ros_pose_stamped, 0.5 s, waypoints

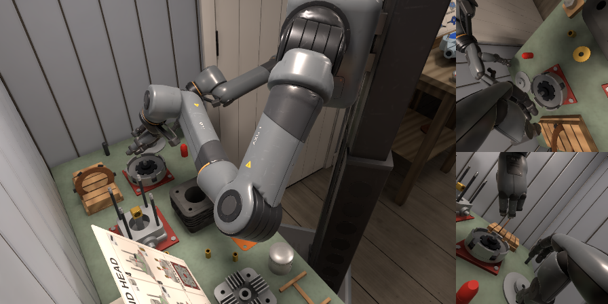R 505 -8 89, 39 31 -87, 68 54 50, 64, tips 17 6 124, 27 86 125, 6 87 125, -13 40 67. L 504 179 142, 68 36 -64, 0 87 48, 14, tips 17 -32 123, 25 -62 125, 6 -62 125, -13 -40 67. Base. Camera 69 783 743, 20 -72 -66, -97 -25 -2
right_pose: {position: {x: 0.5048, y: -0.0083, z: 0.0887}, orientation: {x: 0.419, y: 0.871, z: 0.232, w: 0.110}}
right_gripper: {position: 0.0637}
right_thumb: {thumb_x: 0.0174, thumb_y: 0.0063, thumb_z: 0.1236}
right_index: {index_x: 0.0272, index_y: 0.0864, index_z: 0.1247}
right_middle: {middle_x: 0.0056, middle_y: 0.0867, middle_z: 0.1247}
right_ring: {ring_x: -0.0131, ring_y: 0.0400, ring_z: 0.0666}
left_pose: {position: {x: 0.5040, y: 0.1789, z: 0.1421}, orientation: {x: 0.092, y: 0.902, z: 0.233, w: 0.353}}
left_gripper: {position: 0.0137}
left_thumb: {thumb_x: 0.0167, thumb_y: -0.0317, thumb_z: 0.1233}
left_index: {index_x: 0.0249, index_y: -0.0619, index_z: 0.1247}
left_middle: {middle_x: 0.0056, middle_y: -0.0619, middle_z: 0.1247}
left_ring: {ring_x: -0.0131, ring_y: -0.0400, ring_z: 0.0668}
base: {forward: 0.0000, left: 0.0000, turn_left: 0.000}

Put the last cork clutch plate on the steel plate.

right_gripper: {position: 0.0638}
right_thumb: {thumb_x: 0.0173, thumb_y: 0.0058, thumb_z: 0.1236}
right_index: {index_x: 0.0269, index_y: 0.0865, index_z: 0.1247}
right_ring: {ring_x: -0.0133, ring_y: 0.0406, ring_z: 0.0659}
left_pose: {position: {x: 0.5304, y: 0.1923, z: 0.1469}, orientation: {x: -0.178, y: 0.920, z: 0.171, w: 0.305}}
left_thumb: {thumb_x: 0.0168, thumb_y: -0.0318, thumb_z: 0.1233}
left_index: {index_x: 0.0253, index_y: -0.0619, index_z: 0.1247}
left_middle: {middle_x: 0.0056, middle_y: -0.0620, middle_z: 0.1247}
left_ring: {ring_x: -0.0133, ring_y: -0.0401, ring_z: 0.0664}
